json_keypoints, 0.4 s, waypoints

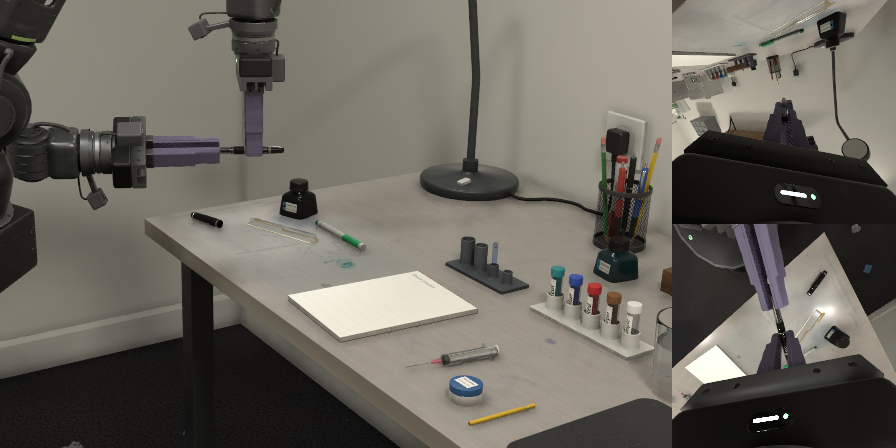R 395 -452 896, 0 0 -100, 94 35 0, 12. L 373 -393 890, 35 -94 0, 85 32 41, 11. Camera -1156 -909 1348, 92 19 -33, 22 -98 3
{"right": {"points": [395.1, -451.9, 1016.3, 380.4, -457.7, 896.3, 409.9, -446.8, 896.3]}, "left": {"points": [331.2, -280.9, 889.8, 386.3, -388.4, 896.5, 360.2, -398.2, 883.8]}}

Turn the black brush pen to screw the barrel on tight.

{"right": {"points": [394.9, -452.1, 1016.3, 381.9, -457.0, 896.4, 407.4, -447.6, 896.3]}, "left": {"points": [331.9, -280.6, 890.6, 384.6, -389.1, 899.0, 362.9, -397.1, 882.2]}}
